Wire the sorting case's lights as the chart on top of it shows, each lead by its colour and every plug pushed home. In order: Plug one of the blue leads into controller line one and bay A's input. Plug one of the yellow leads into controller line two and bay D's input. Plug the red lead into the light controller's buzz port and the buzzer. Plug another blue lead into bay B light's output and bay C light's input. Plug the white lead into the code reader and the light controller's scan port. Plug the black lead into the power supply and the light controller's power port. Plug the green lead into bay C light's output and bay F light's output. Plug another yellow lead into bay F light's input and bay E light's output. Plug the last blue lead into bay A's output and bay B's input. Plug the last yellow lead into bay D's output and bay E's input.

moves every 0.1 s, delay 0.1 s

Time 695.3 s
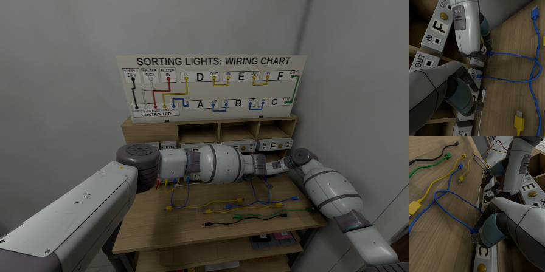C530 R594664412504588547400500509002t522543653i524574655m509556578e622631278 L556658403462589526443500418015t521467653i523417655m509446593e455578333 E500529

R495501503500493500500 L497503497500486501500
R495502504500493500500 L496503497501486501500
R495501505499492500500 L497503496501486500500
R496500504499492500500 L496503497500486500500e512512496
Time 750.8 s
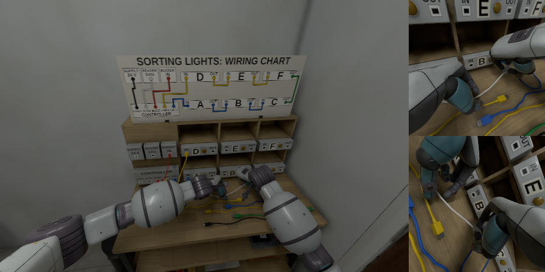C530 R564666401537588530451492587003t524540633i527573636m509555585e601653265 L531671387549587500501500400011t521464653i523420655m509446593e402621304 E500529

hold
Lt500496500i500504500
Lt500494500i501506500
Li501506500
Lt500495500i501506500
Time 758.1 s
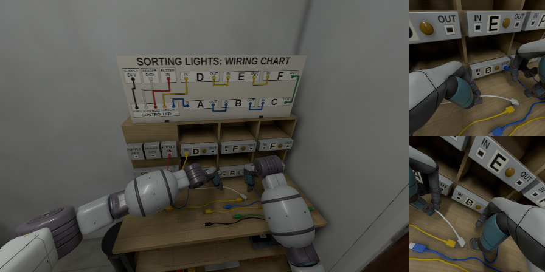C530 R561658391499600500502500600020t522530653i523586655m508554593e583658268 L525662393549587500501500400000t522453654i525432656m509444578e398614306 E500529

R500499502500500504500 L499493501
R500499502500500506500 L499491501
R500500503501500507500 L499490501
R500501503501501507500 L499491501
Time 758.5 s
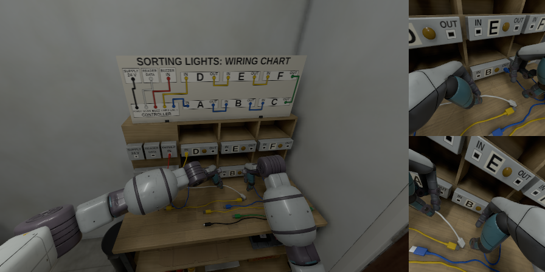C530 R561658392492600500502500600020t522530653i523586655m508554593e582658268 L524659393550587500501500400000t522453654i525432656m509444578e398613307 E500529

R500500502500501507500 L499490501
R500499502500500507500 L499490501
R500499503500500507500 L499490502
R500500503500500507500 L499491502e498493503
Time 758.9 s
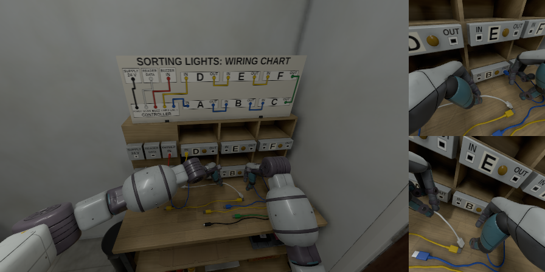C530 R560658393481598501503500600020t522530653i523586655m508554593e581659267 L524654394550587500501500400000t522453654i525432656m509444578e397611307 E500529

R500500502500500505500 L499492501
R500500501501500504500e507499499 L499495501
hold
hold
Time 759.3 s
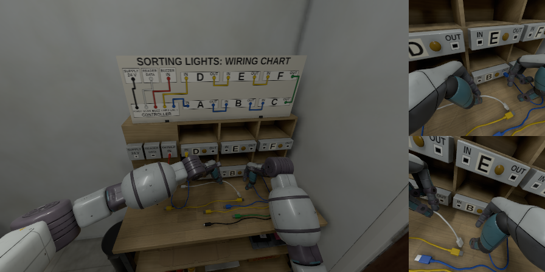C530 R560658394476597501503500600020t522530653i523586655m508554593e582659267 L524652394549587500501500400000t522453654i525432656m509444578e397610308 E500529

R500499501500500500500
hold
R500500500
hold
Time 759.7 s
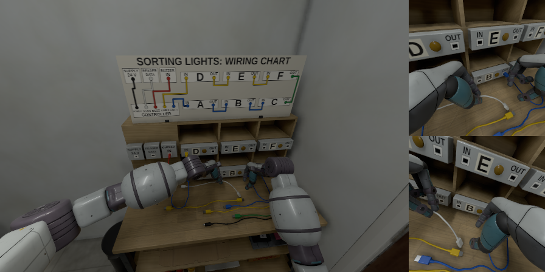C530 R560658394476597501503500600020t522530653i523586655m508554593e582659267 L524652394549587500501500400000t522453654i525432656m509444578e397610308 E500529

hold
hold
hold
hold
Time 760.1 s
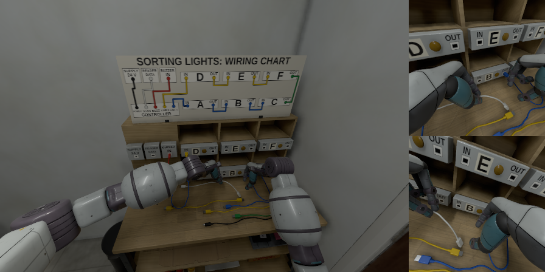C530 R560658394476597501503500600020t522530653i523586655m508554593e582659267 L524652394549587500501500400000t522453654i525432656m509444578e397610308 E500529

hold
hold
hold
hold
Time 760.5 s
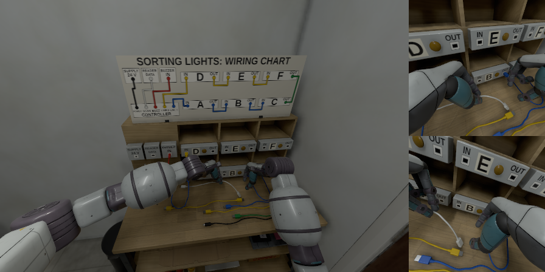C530 R560658394476597501503500600020t522530653i523586655m508554593e582659267 L524652394549587500501500400000t522453654i525432656m509444578e397610308 E500529

R499501499499500501500t500502500i500497500
R499502499499501502500t500501500i500498500
R498504498499502504500t500505499i500494499m500500497
R496507496498503505500t500502500i500499500m500500501
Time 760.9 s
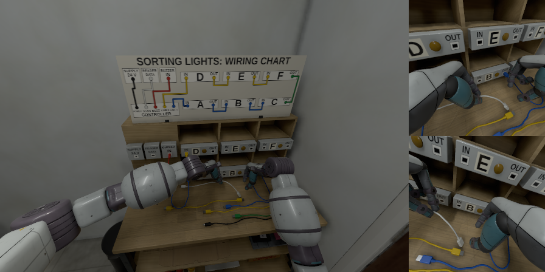C530 R560659393473596500504501600017t522532653i523584655m508554592e581659267 L524652394549587500501500400000t522453654i525432656m509444578e397610308 E500529

R495509495497503506500i500498500m500500501e498503495
R495509495496503507500t500498501i500501501e504502494
R497509495496503508500t499500500i500498500e506501494
R497509496497503508500i500501500e505502494
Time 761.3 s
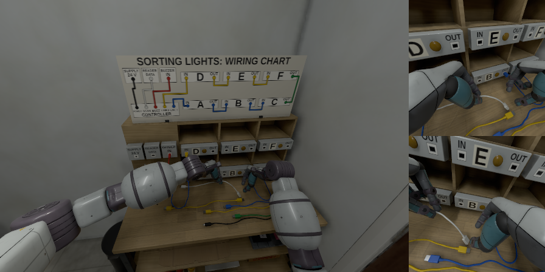C530 R557662391463593497508507599016t522532653i523583655m508554593e582660264 L524652394549587500501500400000t522453654i525432656m509444578e397610308 E500529

R496509496497504508500
R495509496497504507500
R495508497497502506500e499502495
R495509497498501504500e507500495
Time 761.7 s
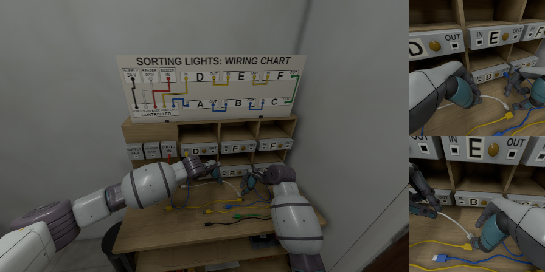C530 R555665390453588495512512599015t521533653i523583655m508554593e581661262 L524652394549587500501500400000t522453654i525432656m509444578e397610308 E500529

R496510498499501502500e509500494
R495511498e508500494
R495509499
R495509500
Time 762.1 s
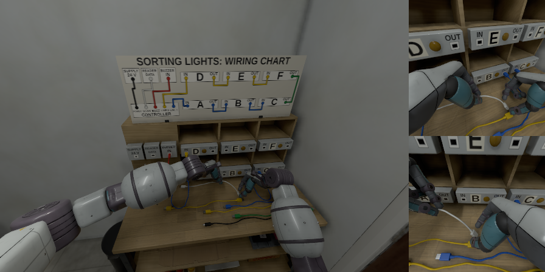C530 R553670389452588495513513598015t521533653i523583655m508554593e584661260 L524652394549587500501500400000t522453654i525432656m509444578e397610308 E500529

R496507500
R498504500
L500499500
hold
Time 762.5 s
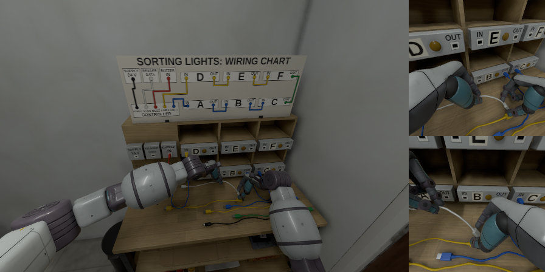C530 R552672389452587495513513598015t521533653i523583655m508554593e583662259 L524652394549587500501500400000t522453654i525432656m509444578e397610308 E500529

hold
hold
Rt500502500i500496500
Rt500504500i500495500
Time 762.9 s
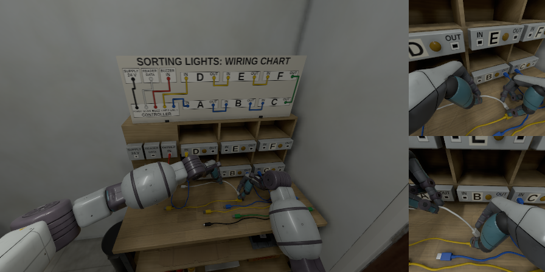C530 R552672389452587495513513598015t521533653i523583655m508554593e583662259 L524652394549587500501500400000t522453654i525432656m509444578e397610308 E500529

Ri500495500
Rt500504500i501495500
Rt500504500i501495500
Rt500504500i501495500
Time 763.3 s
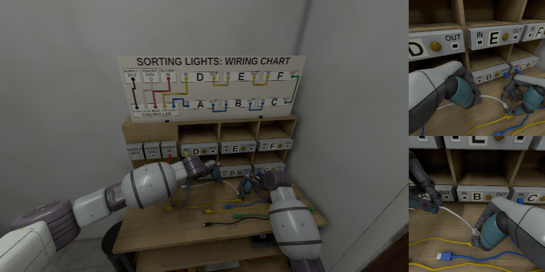C530 R552672389452587495513513598008t522537653i524576655m508554593e583662259 L524652394549587500501500400000t522453654i525432656m509444578e397610308 E500529

Rt499504500i500495500
Rt499505500i500495500
Rt500503499i501496499
Rt501511497i502489496m500500497
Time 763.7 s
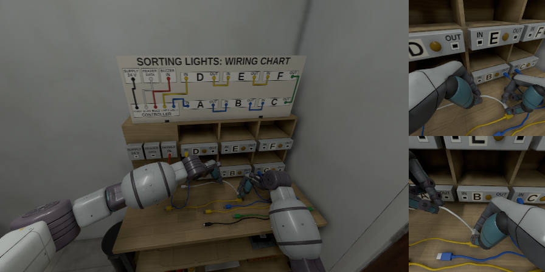C530 R552672389452587495513513598004t522538654i524573656m508554593e583662260 L524652394549587500501500400000t522453654i525432656m509444578e397610308 E500529

Rt501519494i503482493m500499496
Rt501522493i503481492m500499496
Rt501522493i503480493m500500496
Rt502522493m500500496
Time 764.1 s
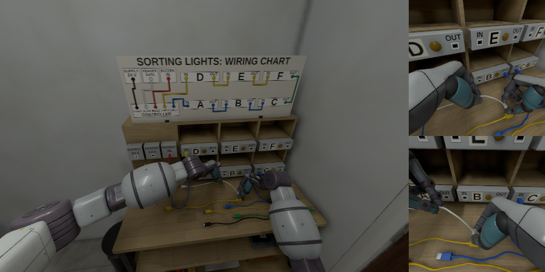C530 R552672389452587495513513598002t522540653i524571655m508554588e583662259 L524652394549587500501500400000t522453654i525432656m509444578e397610308 E500529

Rm500500496
Rt502521493m500500496
hold
Rm500500496 Lt501487495i502514495m500500501
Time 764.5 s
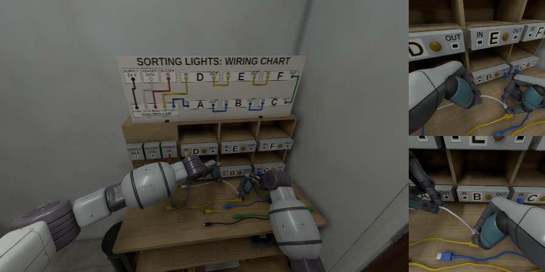C530 R552672389452587495513513598002t522540653i524571655m509554583e583662259 L524652394549587500501500400000t522453654i525432656m509444578e397610308 E500529

Lt500498498i500502498m500501506
Rm500501497 Lt500510499i498486500m500499509
Lt500514500i498484500m500501511
Lt500515500i498485499m500501509
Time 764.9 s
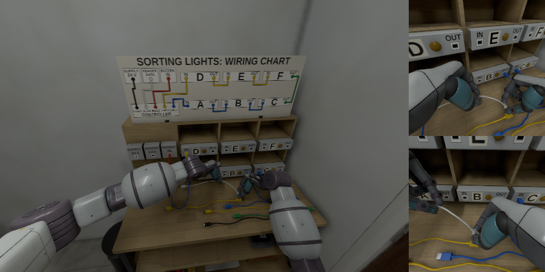C530 R552672389452587495513513598002t521540653i524571655m509555580e583662259 L524652394549587500501500400001t521457653i524426655m509444586e397610308 E500529

Ri504480492m500501499 Lt500508500i499494499
Lt500502500
hold
hold
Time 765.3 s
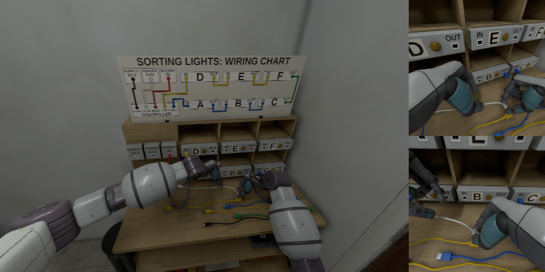C530 R552672389452587495513513598003t521540653i526571655m509556579e583662259 L524652394549587500501500400016t521467653i523416654m509446593e397610308 E500529

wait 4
Lt500502500i500499500
R501499500500500499500t504521493 L500499500
R501498500500500497500 L499497501
R502496500500500496500t503518494i501483493 L498496501
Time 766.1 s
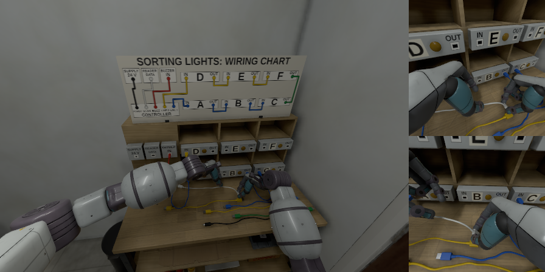C530 R552671389454588494513513598003t522540653i526571655m509556579e583662260 L523652394549587500501500400018t521469653i523415655m509446593e397609308 E500529

R502494500500499495500t503512497i500489496m500500499 L497495500
R503493500501499493500t503509498i500491497 L496494499
R503492500501499491500 L495492499
R504492499500499490500 L495491499
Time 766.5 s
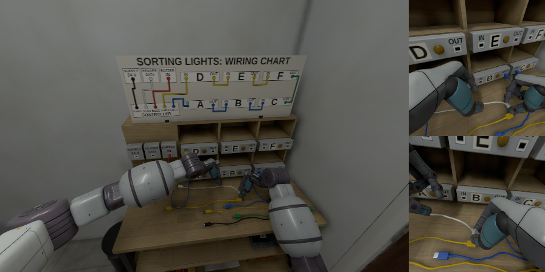C530 R554669389463593495513511599004t523540653i524572655m509556578e586660261 L522649394549587500501500400018t521469653i523415655m509446593e395608308 E500529

R505491499500498489500 L495490500
R506490500500498488500t501511497i502490497 L495490501
R508489499500498487500t501510497i502491497 L495492500500501502500
R509489497500498487500t501511497i502490497 L495494497501503503500
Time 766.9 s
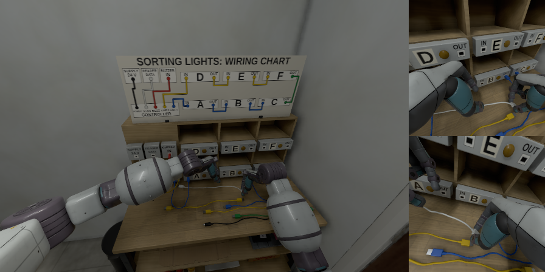C530 R556665389477597494513509599004t523540653i524572655m509556578e589658264 L520645394549587501500500400018t521469653i523415655m509446593e394607308 E500529

R511491495500498487500 L496496495501504505500e495489503
R511491495500498487500t501513497i501487496 L497498494500505506500
R513490496500498486500t502515496i502485495 L497498495500506506500
R513490496500498486500t502517495i503483494 L497499495500506506500
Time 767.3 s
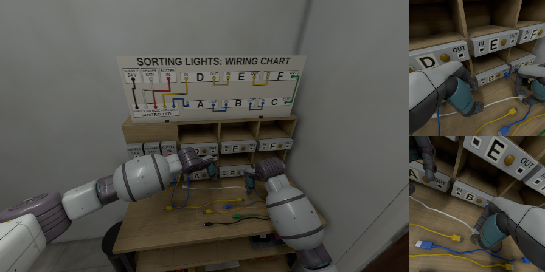C530 R563661387499600494511506599003t522540653i524572655m509556578e595655267 L518644392542591498493501400018t521469653i523415655m509446593e392602310 E500529

R512491497500498487500t502519494i503481493 L497499495501505506500
R512490497500499487500t502516495i503483494 L496498495501505506500
R512490496500499487500t502514496i502485495 L496498494500505506500
R513491496500498487500t502512497i502487496 L497497495500505506500
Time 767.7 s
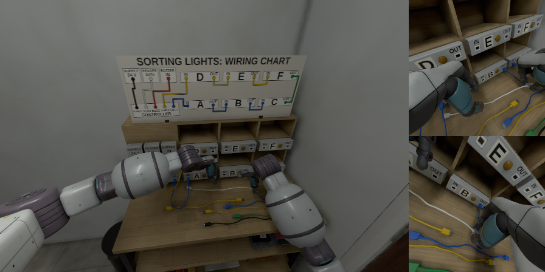C530 R569657385518598495510503599003t522541653i525572655m509556578e601651269 L516643389533594497485502401018t521469653i523415655m509446593e391598311 E500529

R512492496500498487500t502514496i502485495 L497498494501506506500
R512492496500498486500t501509498i501490497 L497500494501506506500
R512491496501498487500t502510497i502489496 L496500494500505506500
R512491495500498488500t501509498i501490497 L497499495500505506500
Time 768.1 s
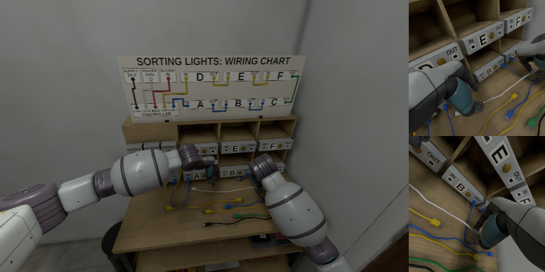C530 R575653383537593496507501600003t522540653i524572655m509556578e606648269 L514643387525597495477501403018t521469653i523415655m509446593e390595312 E500529

R511489492500498491500 L496500496501505506500
R510486490500497494500 L495504497501506506500e498491503
R510483486500496497500 L494506498501505506500
R509481484500496499500 L494505500502505506500
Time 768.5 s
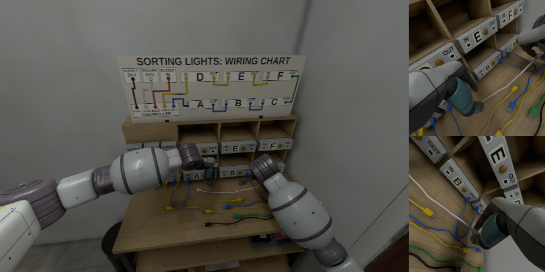C530 R580647379546589499503500600004t522540653i524572655m509556578e612645268 L512644385516599495470500405018t521469653i523415655m509446593e390592313 E500529

R509480483500496500500t502511497i502489496 L494506500502505506500
R508480484499496500500t501513496i502487495 L494508500502505506500
R509480484499496500500t502515496i503485495 L494508500502505506500
R508481484499496500500t502517495i503483494 L494507500502505506500
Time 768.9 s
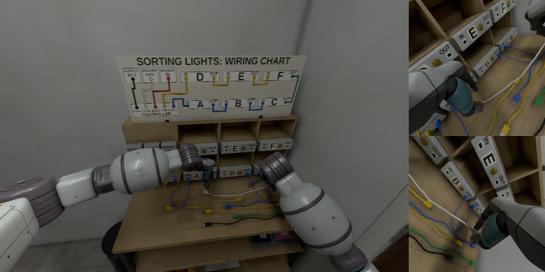C530 R583638372547588502497500600003t522540653i524572655m509556578e618643264 L509647386507600498463501407018t521469653i523415655m509446593e390591313 E500529

R507481485500497500500t502519494i503481493e515492495 L494506500502505505500
R503480487500497500500t502521493i503479492 L495505500502504504500
R498478491499496500500t502515496i503485495 L497504500501503503500
R492478494499496500500t502512497i502487496
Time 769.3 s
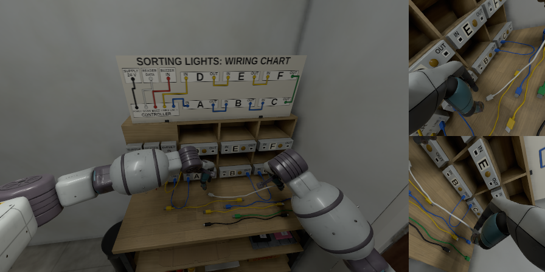C530 R585629367547588504491500600003t522541653i524572655m509556578e623640264 L506650386500600500457500410018t521469653i523415655m509446593e389590313 E500529

R489478496499497500500t502514496i502485495 L499501500
R488478497499497500500t502509498i501490497
R489478498500497500500t502510497i502489496
R491481498500497500500t501509498i501490497
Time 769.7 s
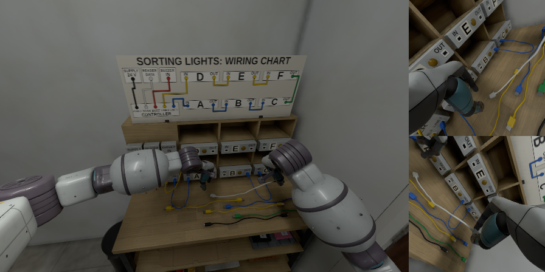C530 R580620365547588506486500599003t522540653i524572655m509556578e622638269 L506650386500600500457500410018t521469653i523415655m509446593e389590313 E500529

R493485498
R494487499500498500500t501510497
R495490499
R496493499500499501500
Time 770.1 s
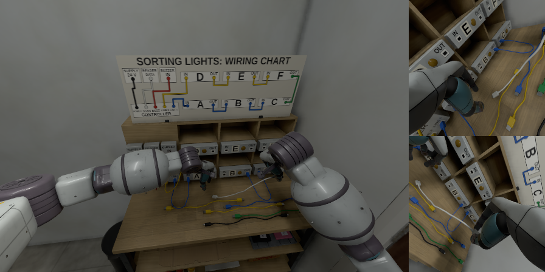C530 R577614364547588508483500599003t522540653i524572655m509556578e621636273 L506650386500600500457500410018t521469653i523415655m509446593e389590313 E500529

R497495499
R498496499500499500500
hold
hold
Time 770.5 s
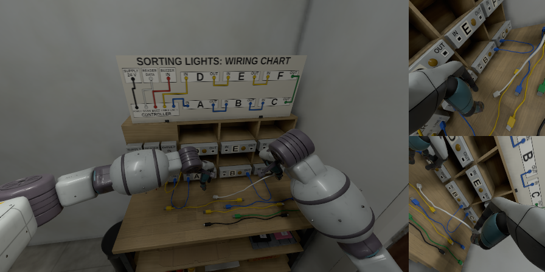C530 R576613364546588509482500598003t522540653i524572655m509556578e620635275 L506650386500600500457500410018t521469653i523415655m509446593e389590313 E500529

hold
hold
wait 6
R499499501 L501502501500500499500t500499500
R498498502 L502504502499501498500
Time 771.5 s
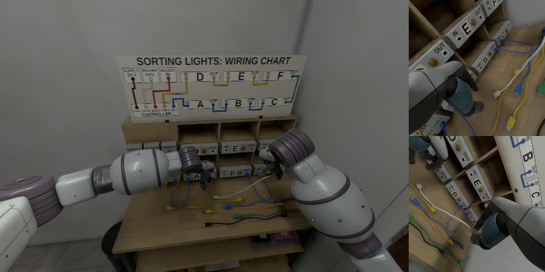C530 R576613364546588508482500598003t522540653i524572655m509556578e620635275 L506650386501600500457500410018t521469653i523415655m509446593e389590313 E500529

R496496503 L503508502498502496500
R494494504 L505509503497503494500
R493493504 L505512504496503494500
R493493504 L506512505496503493500
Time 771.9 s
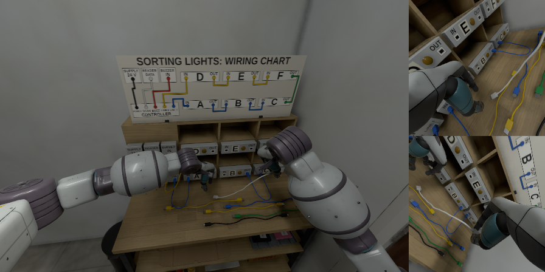C530 R574610366546588509482500598003t522540653i524572655m509556578e618634278 L508654387507600496453499411017t521468653i523415655m509446593e390592312 E500529

R493494505 L506512504496504493500e501505498
R493494505t500509498i502490497 L506511504497504493500
R493493505 L506510505497503493500
R493494504 L506513504496503493500
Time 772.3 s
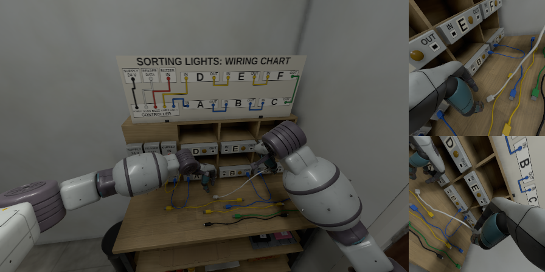C530 R571608368546588508482500598004t522540653i524572655m509556578e615633282 L511659389516598490449499414017t521468653i523415655m509446593e391595312 E500529

R494494504 L505512504496503493500
R494494504 L504511504497503493500
R495496503 L503509503498502495500
R497498502 L502506501499501497500
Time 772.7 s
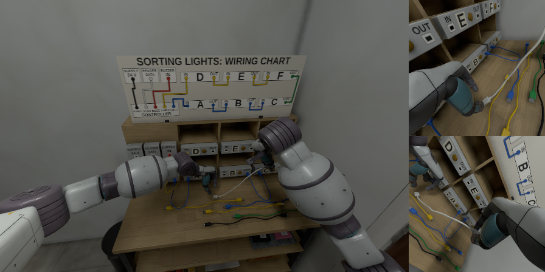C530 R569606369546588508482500598004t522540653i525572655m509556578e613632286 L514663390524596484445500416017t521468653i523415655m509446593e392599311 E500529

R499499501 L502502500
L501501500
hold
hold
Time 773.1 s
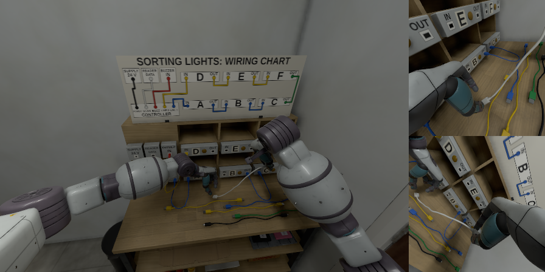C530 R568606370546588508482500598004t522540653i525572655m509556578e613632286 L514664390525595484445500417017t521468653i523415655m509446593e392599311 E500529

hold
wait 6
L501501498t500499500
L502503497502501500500t500498500i500501500
L503505495504502501500t500494499i500505499m500500498
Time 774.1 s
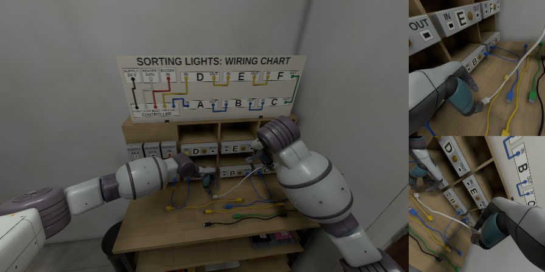C530 R568606370546588508482500598004t522540653i525572655m509556578e613632286 L515665389525595484445501417016t522467653i523415655m509446593e392600311 E500529

L504506494505502501500t499500500i500499500m499500500e498501498
L504507493505502501500t500496499i500503499m500500499
Rt502509498 L504507494506502501500t500503501i500499501m500500501
R500500500 L504508494505502501500
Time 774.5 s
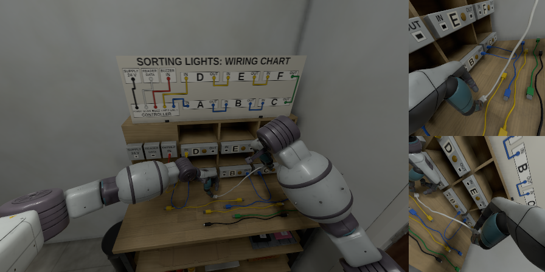C530 R568606370546588508482500598004t522540653i525572655m509556578e613632286 L516667387523597491442507419012t521464653i523418654m509446592e392601310 E500529

L504508495504502501500
L503508497t500501500
L503509498501500500500
L502507500
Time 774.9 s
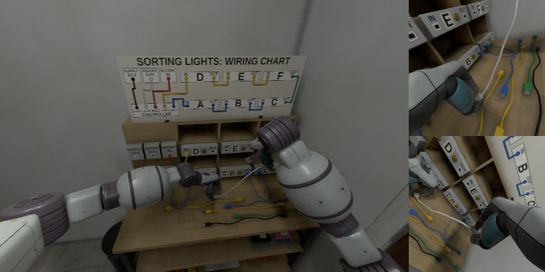C530 R568605370546588508482500598004t522540653i525572655m509556578e613632286 L517671386522597495441509420016t521467653i523417655m509446593e392604309 E500529

L501505499
hold
hold
hold
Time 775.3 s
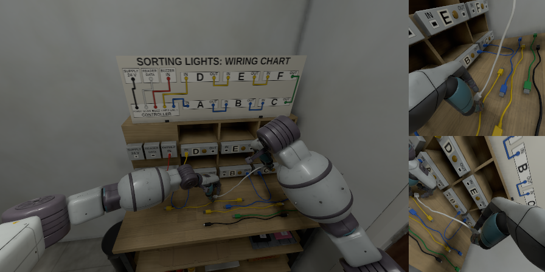C530 R568605370546588508482500598004t522540653i525572655m509556578e613632286 L518672386523597495441509420016t521467653i523417655m509446593e393604309 E500529

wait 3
Lt500496500i500504500
Lt500494500i500506500
Li500506500
Lt500495500i501506500
